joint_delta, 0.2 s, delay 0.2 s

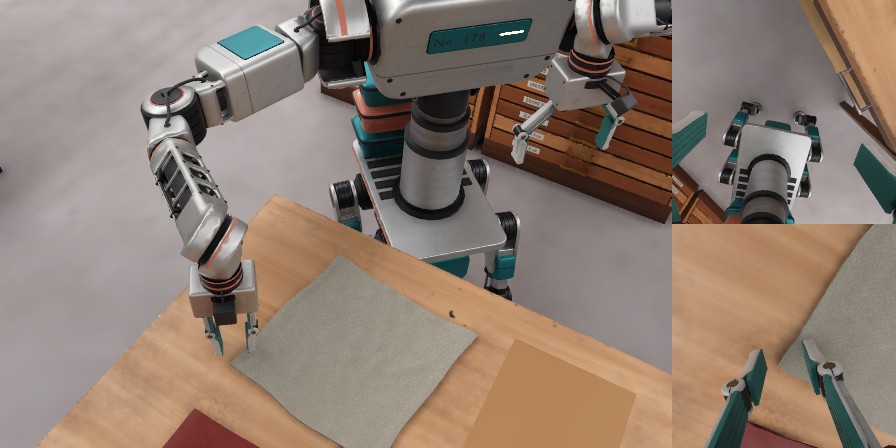R joints 95 65 -77 78 -136 121 -24, 596 -570 40, 0 -1 -100, 11 99 0, 40. L joints 126 15 -86 94 -105 122 -140, 472 28 231, 0 0 -100, 0 -100 0, 144. Torso joints 210. Camera 1222 -549 1009, -65 16 -74, 23 97 0

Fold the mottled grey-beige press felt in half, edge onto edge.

R496487499474505494486500
